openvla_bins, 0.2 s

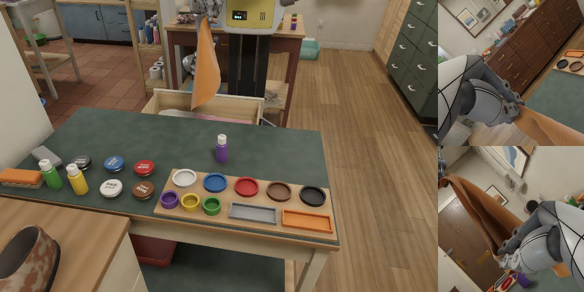R -17 -255 957, 58 52 -63, -79 15 -60, 0, tips 17 42 136, 27 54 136, 6 54 137, -11 52 131. L -26 -380 826, 24 81 53, -80 -14 58, 0, tips 19 -52 133, 28 -58 137, 6 -44 131, -11 -51 131. Base. Camera 1376, 0 -78 -63

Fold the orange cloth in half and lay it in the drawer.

126 127 129 132 125 129 0 128 128 128 128 128 128 128 128 128 128 128 128 131 128 128 126 130 131 0 128 128 128 128 128 128 128 128 128 128 128 128 128 128 128
